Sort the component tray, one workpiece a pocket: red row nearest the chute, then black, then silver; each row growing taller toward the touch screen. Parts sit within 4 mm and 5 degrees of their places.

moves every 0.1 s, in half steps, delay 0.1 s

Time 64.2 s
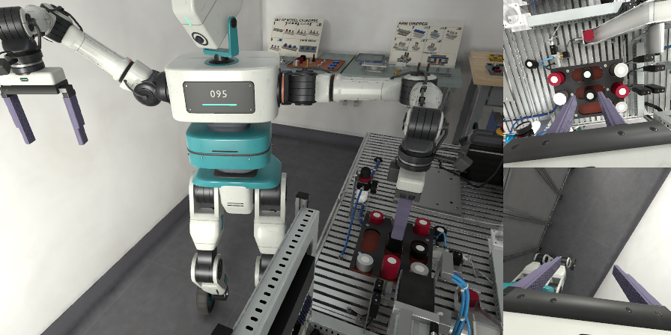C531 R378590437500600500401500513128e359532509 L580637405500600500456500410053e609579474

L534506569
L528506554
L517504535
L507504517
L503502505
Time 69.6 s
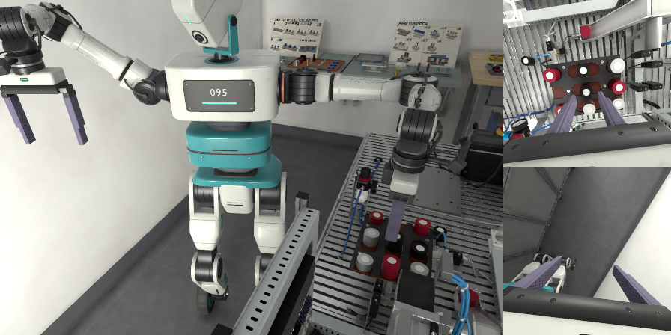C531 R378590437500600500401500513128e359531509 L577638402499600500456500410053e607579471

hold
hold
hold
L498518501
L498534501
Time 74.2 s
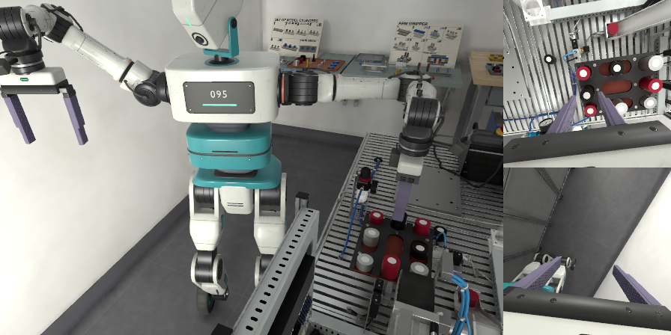C531 R378590437500600500401500513128e359532509 L586638422500600500456500410053e613584491

L455508519
L469506515
L484504509
hold
hold
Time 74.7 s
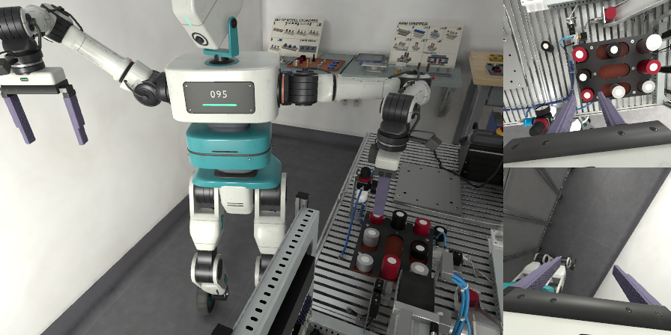C531 R378590437500600500401500513128e359532509 L576638426500600500456500410053e613583490

hold
L500518500
L498536501
L500542503
L501538502500500500471
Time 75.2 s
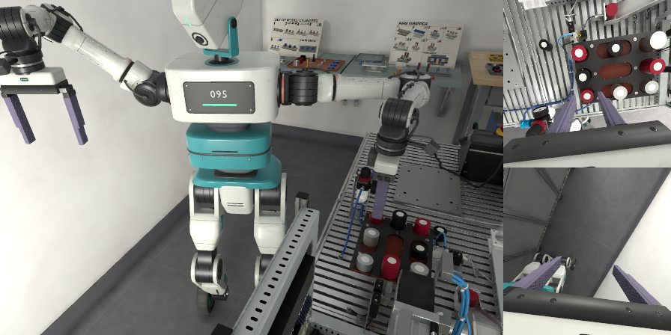C531 R378590437500600500401500513128e359532509 L576642426500600500456500410053e613584491

L500526500
L500512500
L500504500
hold
hold
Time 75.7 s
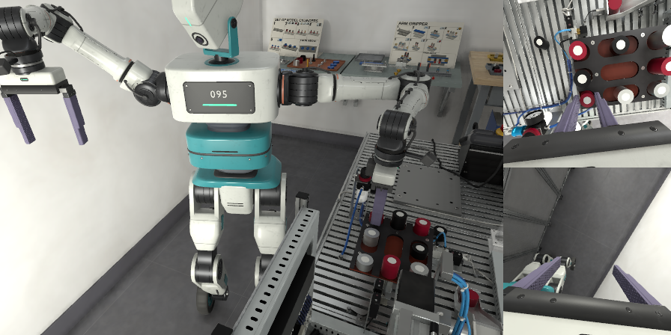C531 R378590437500600500401500513128e359532509 L576648426500600500456500410034e613584491

hold
hold
L500474500
L500448497
L501438487
L500444473500500500500
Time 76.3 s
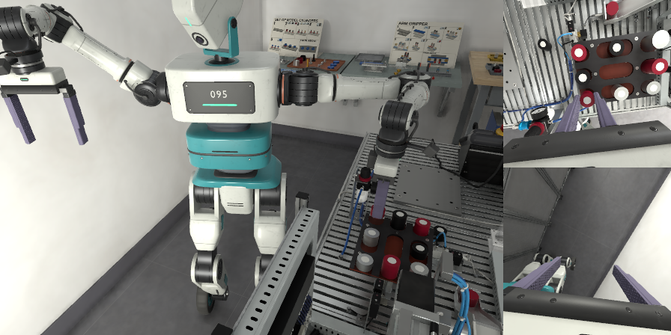C531 R378590437500600500401500513128e359532509 L576641426500600500456500410033e613584491

L502466447
L507488427e485478440
L510508420e480478441
L509518425e480484448
L508522441
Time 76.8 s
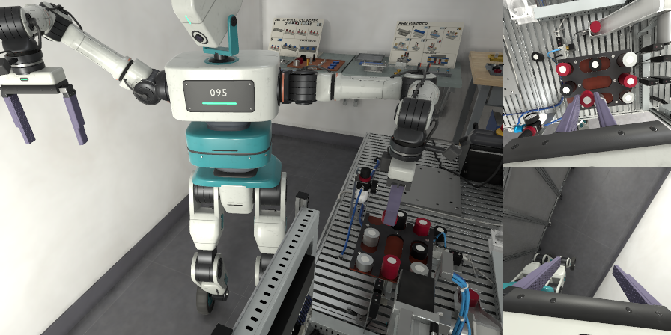C531 R378590437500600500401500513128e359531509 L578636409499600501456501410033e610579477

L506520459
L506514481
hold
L500500500
hold
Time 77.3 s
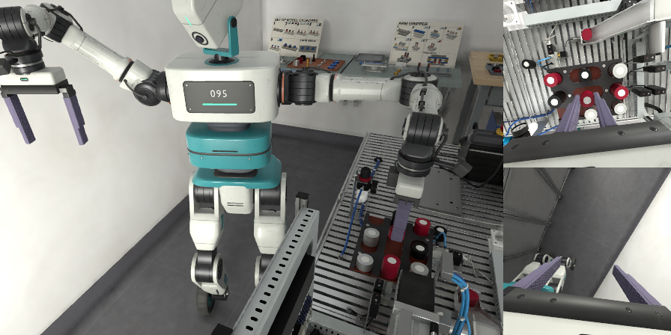C531 R378590437500600500401500513128e359531509 L579640402500600500456500410033e608578471

hold
hold
L500518497
L500536497
L500538497
L499530498
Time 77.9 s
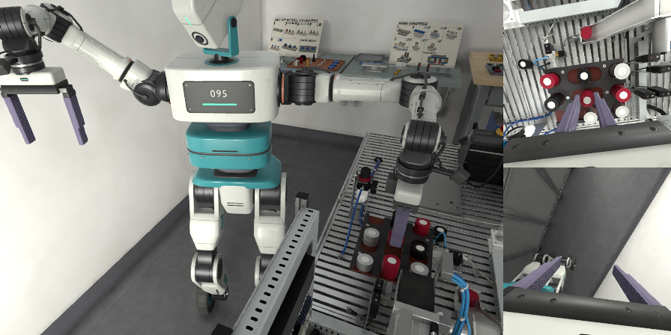C531 R378590437500600500401500513128e359531509 L579644401500600500456500410033e607579471

L499520498
L500512500500500500519
L501506502
L501504502
hold
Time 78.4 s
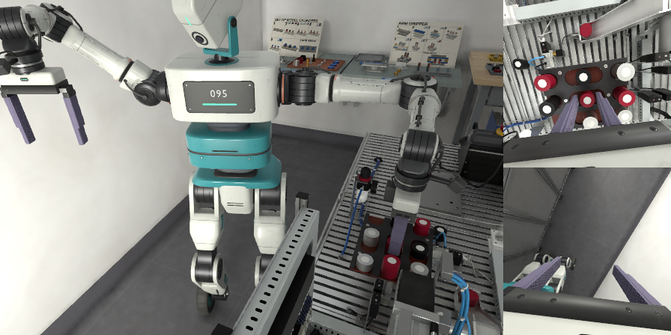C531 R378590437500600500401500513128e359531509 L579649401500600500456500410052e607580471

hold
hold
L502476499
L502454496
L502446486
L502452472
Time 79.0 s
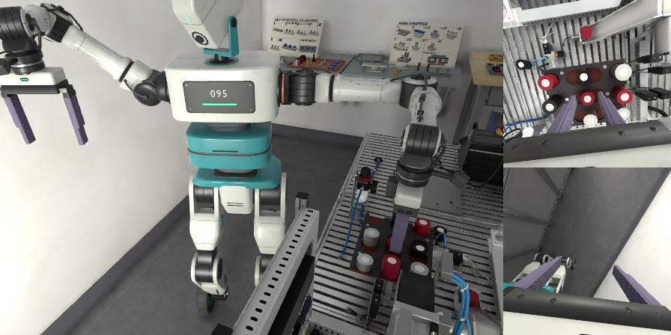C531 R378590437500600500401500513128e359531509 L579644401500600500456500410052e607579471

L503470449
L507490429
L507504419e458486437
L507508419e455488439
L507506437e462494453
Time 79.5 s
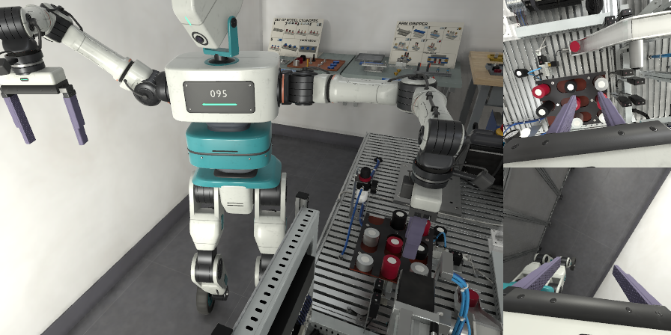C531 R378590437500600500401500513128e359532509 L581637386499600501456500410052e600576458

L506506459
L503504481
hold
hold
hold
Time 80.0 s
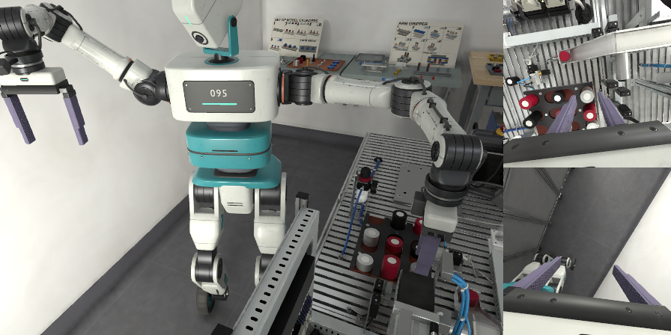C531 R378590437500600500401500513128e359531509 L582638377500600500456500410052e594575450

L504518499
L504536499
L502542499
L499538498500500500472
L497526500
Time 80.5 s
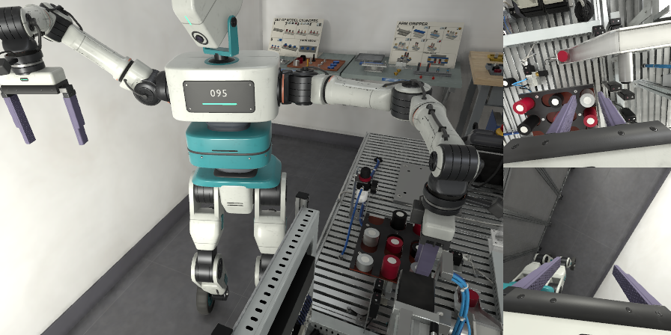C531 R378590437500600500401500513128e359531509 L582645376500600500456500410052e594577450

L498512501
hold
hold
L500500500
hold
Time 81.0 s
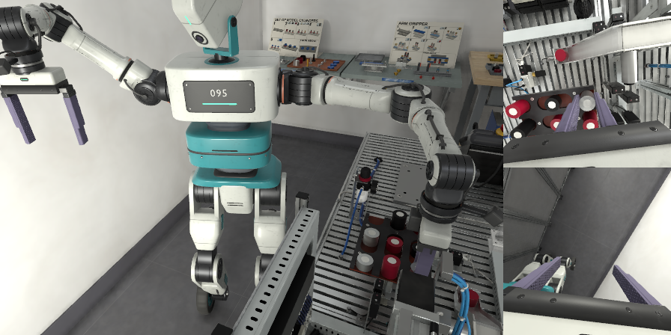C531 R378590437500600500401500513128e359531509 L582648376500600500456500410034e594579450

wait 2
L500476500
L500450503
L499436516
L497438534
L494460561e537488550
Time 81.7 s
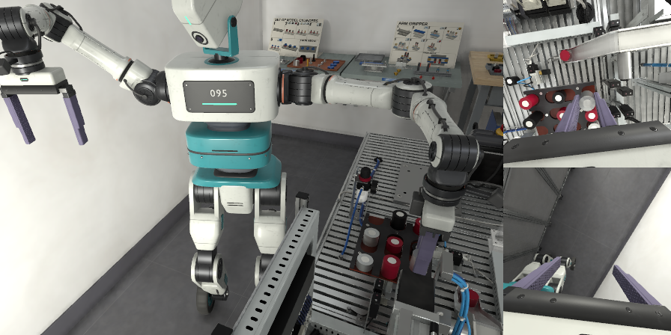C531 R378590437500600500401500513128e359531509 L582638379500600500456500410034e595576452

L493486583e547498567
L491498595
L488500598
L488498598
L488502598
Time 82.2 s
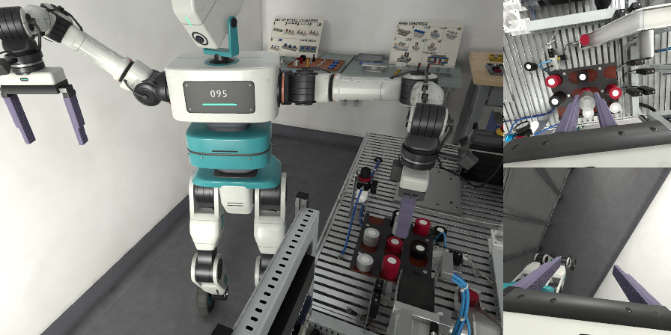C531 R378590437500600500401500513128e359531509 L579634402500600499456499410034e607577469

L489508596
L490516590
L492522572
L496522549
L498512526
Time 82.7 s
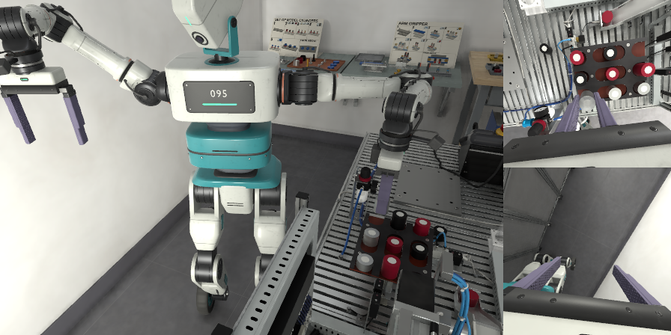C531 R378590437500600500401500513128e359531509 L577638425500600499456499410034e613582488

L500504507
hold
hold
L500516500
L500534500
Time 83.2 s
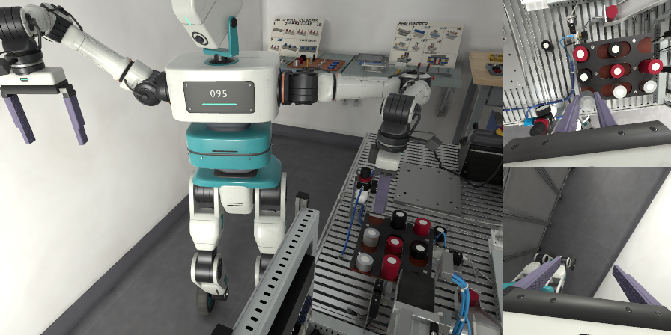C531 R378590437500600500401500513128e359531509 L577639426500600500456500410034e613583491

L498538501
L497532500
L497522500
L499514498498500501519
hold
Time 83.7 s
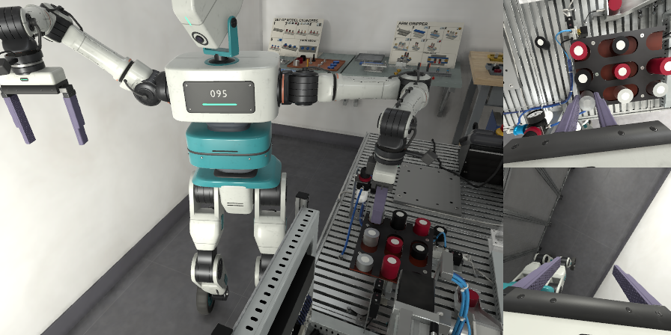C531 R378590437500600500401500513128e359531509 L576648426500600500456500410034e613584491

hold
hold
hold
hold
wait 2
L500480500
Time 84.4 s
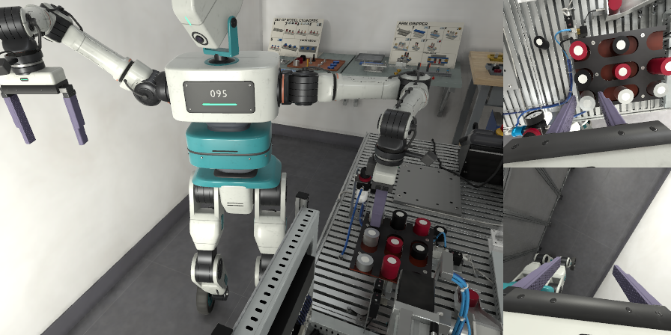C531 R378590437500600500401500513128e359531509 L576648426499600500456499410053e613584492

L500458497
L501450494
L501454487502500499500
L505472462
L509492433
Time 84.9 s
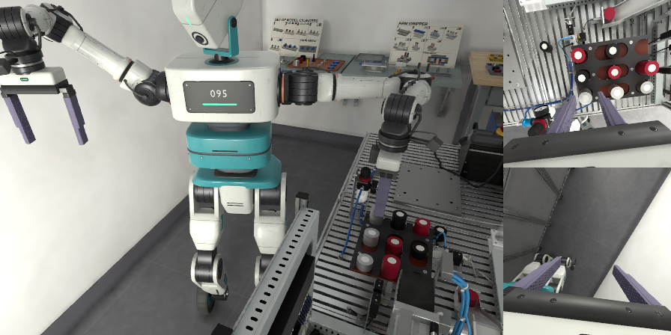C531 R378590437500600500401500513128e359531509 L576638424500600500457500410053e613583490

L510502410e479478432
L509504405
L508504424
L504506451
L503502476
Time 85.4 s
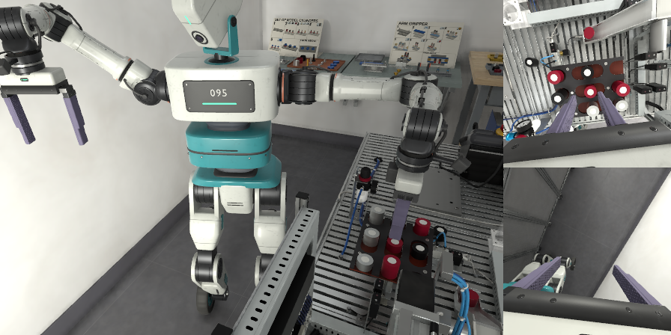C531 R378590437500600500401500513128e359531509 L579638403500600501457501410053e608578472

hold
hold
hold
L500518500
L498536501
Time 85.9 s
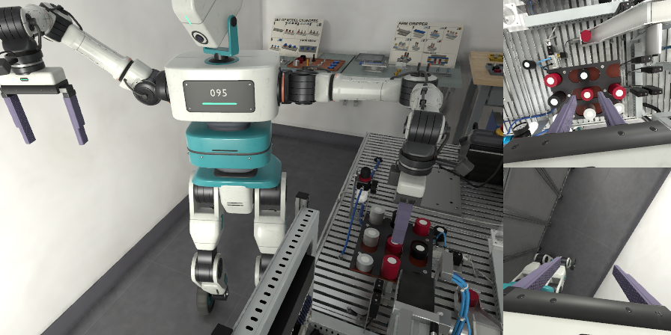C531 R378590437500600500401500513128e359531509 L579638401500600500456500410053e607578470

L501544502
L502540499500500500471
L500526497
L500512500
L500504500
